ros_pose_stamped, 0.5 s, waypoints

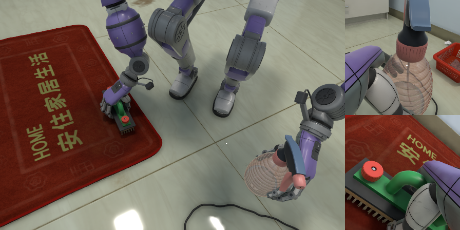R 285 -256 28, -1 0 -100, 82 -57 -1, 46, tips 17 11 124, 22 71 125, 4 71 124, -11 72 121. L 415 269 243, 29 -53 -80, -87 -49 1, 81, tips 16 -1 124, 21 -96 125, 4 -97 125, -12 -90 122. Base. Camera 761 123 775, -59 -20 -78, -42 90 9
right_pose: {position: {x: 0.2849, y: -0.2561, z: 0.0282}, orientation: {x: -0.886, y: -0.464, z: 0.005, w: 0.002}}
right_gripper: {position: 0.0457}
right_thumb: {thumb_x: 0.0168, thumb_y: 0.0105, thumb_z: 0.1241}
right_index: {index_x: 0.0219, index_y: 0.0713, index_z: 0.1249}
right_middle: {middle_x: 0.0044, middle_y: 0.0711, middle_z: 0.1240}
right_ring: {ring_x: -0.0114, ring_y: 0.0716, ring_z: 0.1209}
left_pose: {position: {x: 0.4146, y: 0.2691, z: 0.2432}, orientation: {x: 0.818, y: -0.479, z: 0.273, w: 0.163}}
left_gripper: {position: 0.0807}
left_thumb: {thumb_x: 0.0157, thumb_y: -0.0008, thumb_z: 0.1242}
left_index: {index_x: 0.0210, index_y: -0.0961, index_z: 0.1253}
left_middle: {middle_x: 0.0045, middle_y: -0.0968, middle_z: 0.1252}
left_ring: {ring_x: -0.0123, ring_y: -0.0904, ring_z: 0.1220}
base: {forward: 0.0000, left: 0.0000, turn_left: 0.000}

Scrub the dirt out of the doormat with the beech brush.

right_pose: {position: {x: 0.3868, y: -0.3274, z: 0.0269}, orientation: {x: -0.886, y: -0.464, z: 0.006, w: 0.003}}
right_gripper: {position: 0.0311}
right_thumb: {thumb_x: 0.0187, thumb_y: 0.0544, thumb_z: 0.1122}
right_index: {index_x: 0.0206, index_y: 0.0471, index_z: 0.1171}
right_middle: {middle_x: 0.0047, middle_y: 0.0587, middle_z: 0.1196}
right_ring: {ring_x: -0.0111, ring_y: 0.0655, ring_z: 0.1195}
left_pose: {position: {x: 0.4147, y: 0.2693, z: 0.2435}, orientation: {x: 0.818, y: -0.479, z: 0.273, w: 0.163}}
left_gripper: {position: 0.0658}
left_thumb: {thumb_x: 0.0157, thumb_y: -0.0448, thumb_z: 0.1172}
left_index: {index_x: 0.0207, index_y: -0.0652, index_z: 0.1252}
left_middle: {middle_x: 0.0048, middle_y: -0.0809, middle_z: 0.1241}
left_ring: {ring_x: -0.0107, ring_y: -0.0886, ring_z: 0.1213}
base: {forward: -0.0001, left: 0.0001, turn_left: 0.000}
